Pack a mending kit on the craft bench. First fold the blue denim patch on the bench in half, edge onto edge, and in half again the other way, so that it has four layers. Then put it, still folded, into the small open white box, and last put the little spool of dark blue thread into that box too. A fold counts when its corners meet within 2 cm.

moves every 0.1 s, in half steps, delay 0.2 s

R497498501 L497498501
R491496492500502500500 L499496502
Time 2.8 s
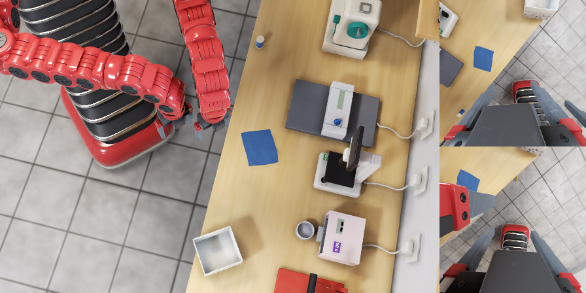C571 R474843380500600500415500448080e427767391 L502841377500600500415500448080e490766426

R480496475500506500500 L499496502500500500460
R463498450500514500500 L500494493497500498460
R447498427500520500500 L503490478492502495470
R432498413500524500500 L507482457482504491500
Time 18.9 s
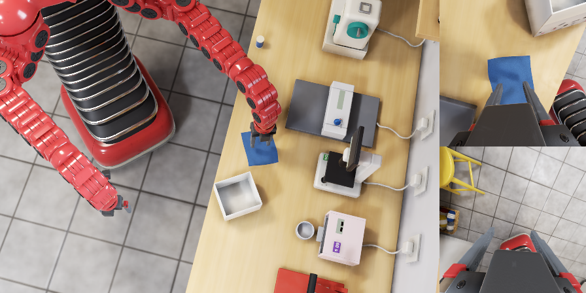C571 R422907330500600500400500500080e386830365 L544907390501599489401500485044e513833437

L496508502
R499498502
hold
hold
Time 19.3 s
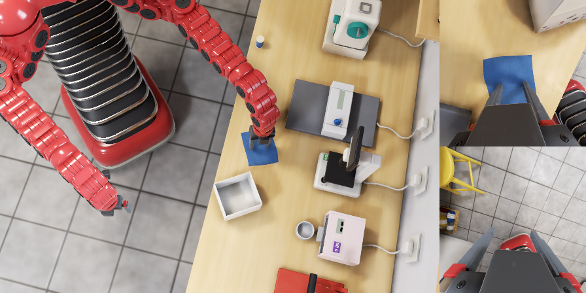C571 R421907330500600500400500501080e386830365 L544913390501600490401500485044e513836436

hold
hold
L499498502
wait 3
L497498501
L497500501
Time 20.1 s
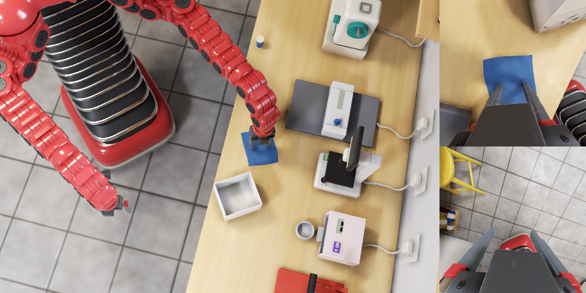C571 R422907330500600500400500500080e386830365 L544913390501600490401500485044e513836436

L497502501
L499504502
L499506502
L499506502
L499508502500500500492
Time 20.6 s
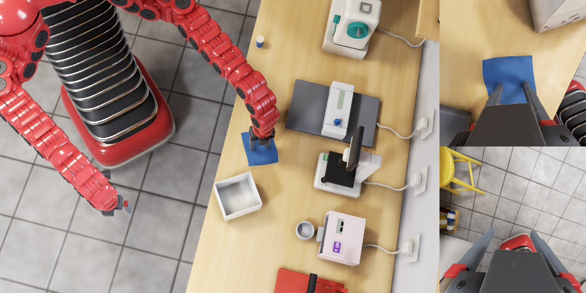C571 R422907330500600500400500501080e386830365 L544914389501600490401500485044e513836435

R499498502 L499506502
hold
L499504502
L498504503500500500496
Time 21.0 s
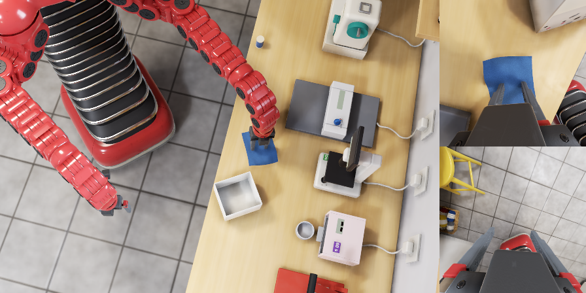C571 R421907331500600500400500500080e386830365 L544914389501600490401500485037e513836435

hold
L498504503500500500494
hold
L499504502500500500495
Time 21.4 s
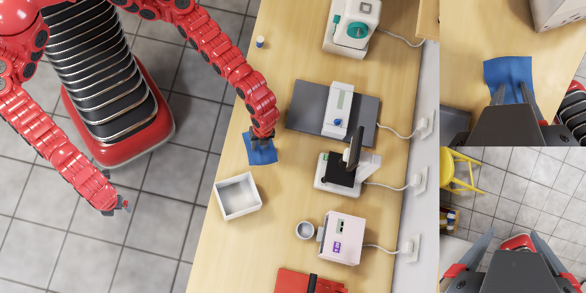C571 R421907331500600500400500500080e386830365 L544914389502600490401500485028e513836435

L499506502
L499506502500500500494
L499504502
L499504502500500500495
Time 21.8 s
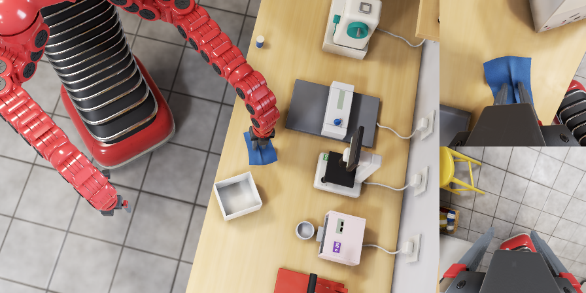C571 R421907331500600500400500501080e386830365 L544914389502600490401500485018e513836435

hold
L499506502498500499494
L499506502498500499494
L498504503
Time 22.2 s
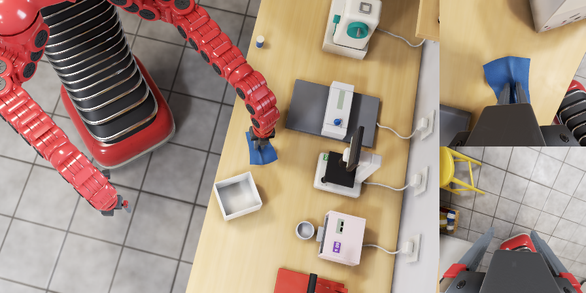C571 R421907331500600500400500500080e386830365 L544914389502600491401500485008e513836435

hold
hold
L499506502
R499498502
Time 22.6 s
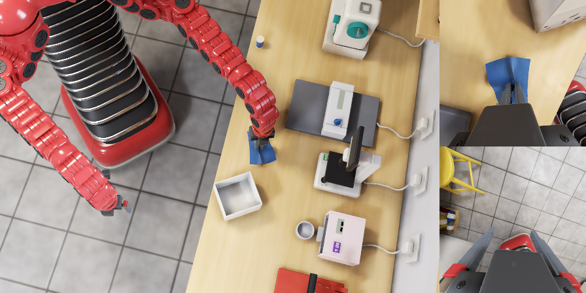C571 R421907331500600500400500501080e386830365 L544914389502599490401500485007e513836435

hold
L499504502
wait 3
L498506503
hold
hold
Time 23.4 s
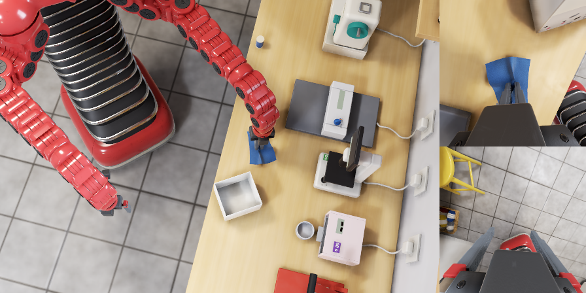C571 R421907331500600500400500500080e386830365 L544914389502599490401500485007e513836435

L499504502
hold
hold
hold
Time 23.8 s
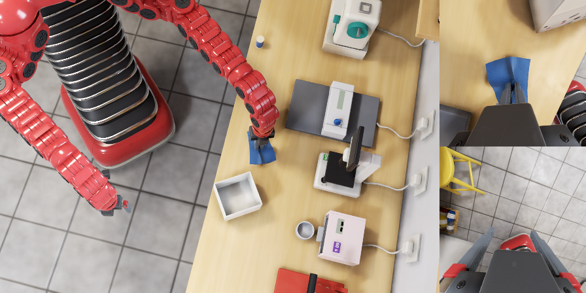C571 R421907331500600500400500501080e386830365 L544914389502599490401500485007e513836436

L499506502
hold
hold
L499504502
hold
hold
L498506503
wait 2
L499504502
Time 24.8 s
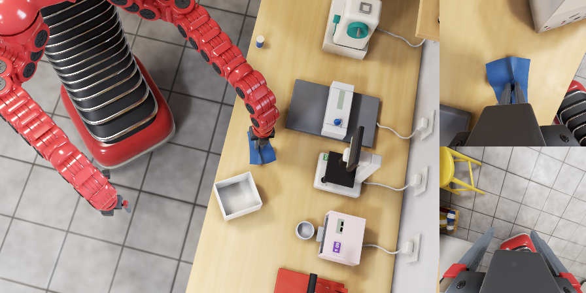C571 R421907331500600500400500500080e386830365 L544914389502599490401500485007e513836435

hold
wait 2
L499506502
hold
hold
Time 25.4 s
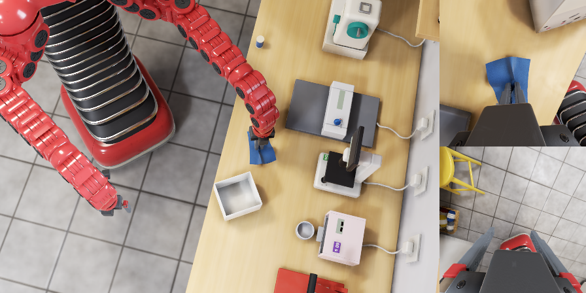C571 R421907331500600500400500501080e386830365 L544914389502599490401500485007e513836435

L499504502
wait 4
L498506503
hold
hold
L499504502
hold
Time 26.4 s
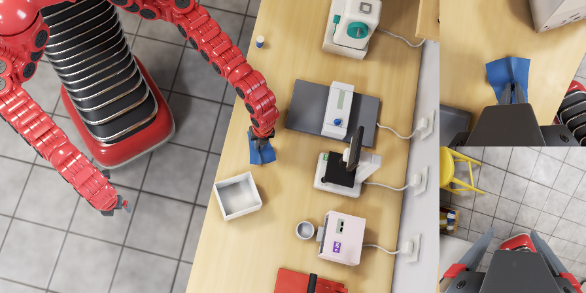C571 R421907331500600500400500501080e386830365 L544914389502599490401501485007e513836436

hold
hold
L499506502
hold
hold
L499504502
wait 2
L498484503499504497500
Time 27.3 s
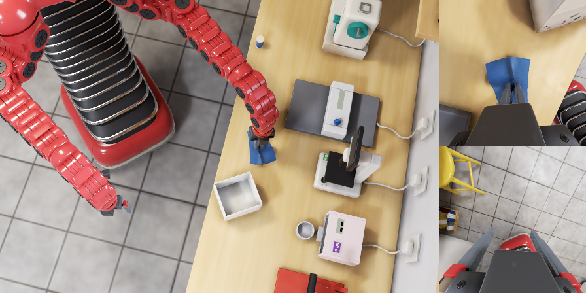C571 R421907331500600500400500501080e386830365 L544914389502599490401500485007e513836435

L498460503500510493500
L502430501497518486500
L506414502497524479500
L518430498497532475500
Re502500497 L532454492496538469500e483498511
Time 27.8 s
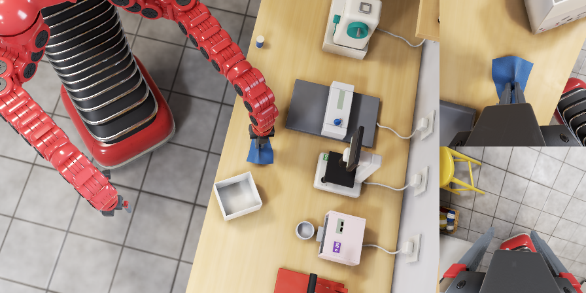C571 R422907330499600500400499500080e386830365 L544909389505599489401504490007e512833437

Re501500496 L543476485496542466500e486512510
L545484482494542465500
L547482483495542463500
L541478477493542462500
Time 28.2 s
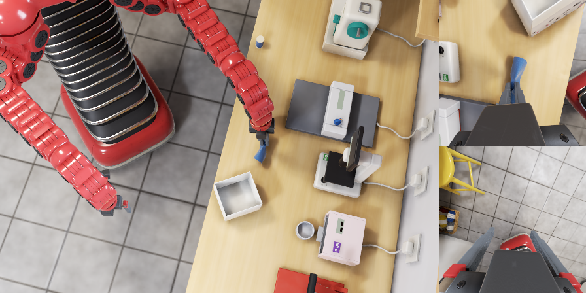C571 R421907330500600500400500501080e386830365 L549899388520597485403521511007e509830441

L519464448491540466500
L501458436489530474500
Re504500498 L494472458488514482500e441620459
L496512521495496492500e414672449
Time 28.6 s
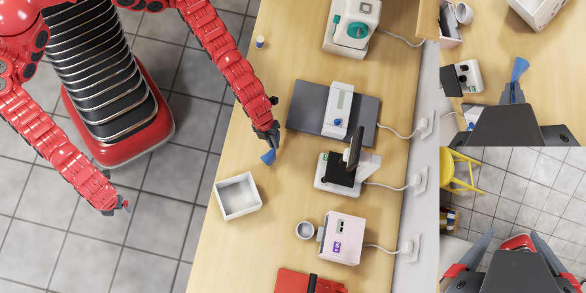C571 R421907331500600500400500501080e386830365 L556897385533591477413539531007e507829443

L496548569500484500500e401690450
L505570599503476502500e400668456
L500588610507474504500
L491580592506478502500
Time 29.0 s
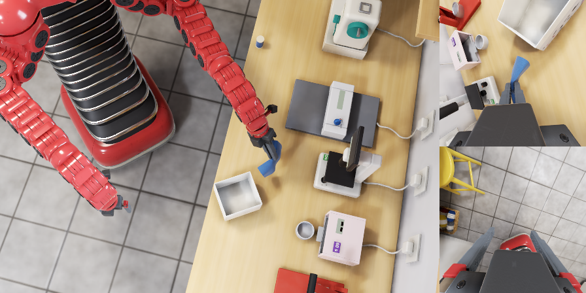C571 R422907330500600500400500501080e386830365 L554888372540585465425552540007e500839438

L482552553502488497500
L476522515496496483500e416548472
L466526516492498476500e382564469
L454534520488498466500
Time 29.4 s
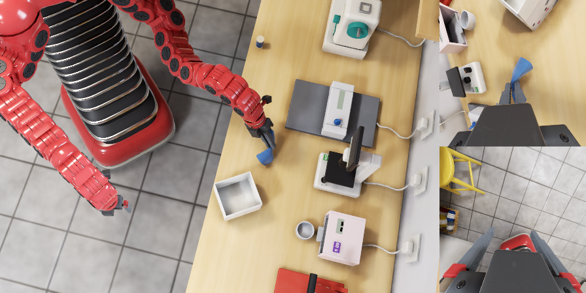C571 R422907331500600500400500500080e386830365 L554899386543585470421552532007e486857434

L448538528489498462500
Re502500497 L451536528488498459500e365598506
L452532526489496462500e385606523
R497498501500500500500e502506497 L460526522490496465500e409608534
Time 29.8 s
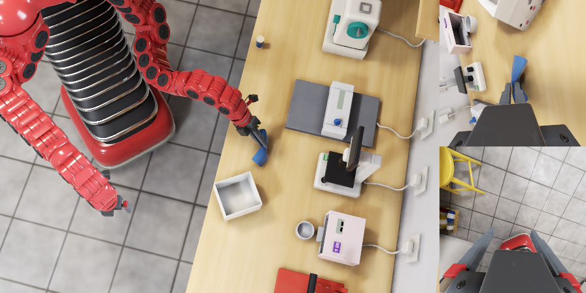C571 R421907330500600500400500500080e386830365 L547904388556574464430566528007e464867430

R500494500 L463518517491498470507e425578542
L474516514493498478500
hold
L492500505
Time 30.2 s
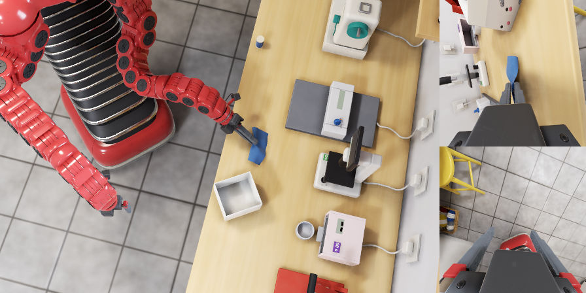C571 R421907330500600500400500500080e386830365 L540909392570559460445581522011e446883435

L488496507
R501498503 L479492510
L474484514500500500528
L478480512498494503500
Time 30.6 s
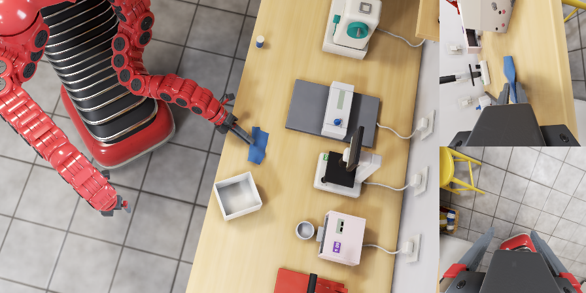C571 R421907330500600500400500500080e386830365 L537911393573554459449584521014e441886437

L487480506495488508500
L494476501491476518500
L498470499485464526500
L500464500484456532500
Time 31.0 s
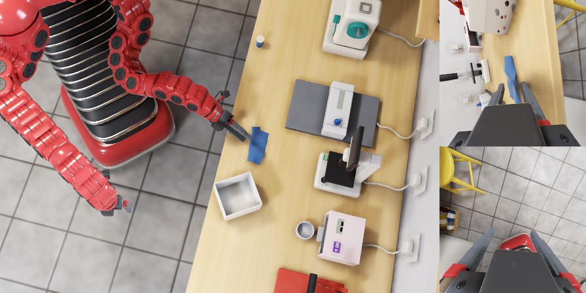C571 R421907331500600500400500500080e386830365 L533908395574555461447583518042e438884437

L504460501480450535500
L506468502480450537500
L509478501479448539500
L511486498479450539500
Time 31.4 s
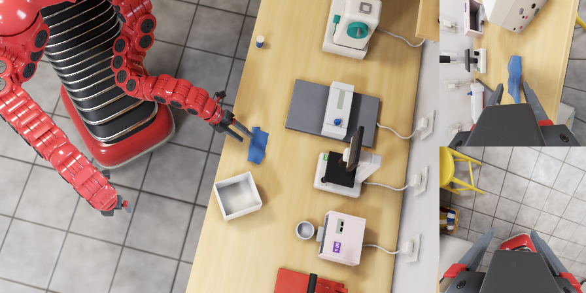C571 R421907331500600500400500500080e386830365 L533903394571564472432573496042e441877429

L514492497479450539500
L517488496478450538500
L515490495478450538500
L513490494477450540500
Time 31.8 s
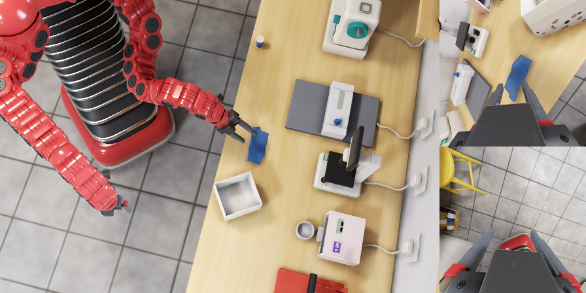C571 R421907331500600500400500500080e386830365 L535900394562577485424555465042e452869423

L513492494478450541500
L513492494478450541500
L515490495477450540500e613442528
L512494496478452538500e611442541
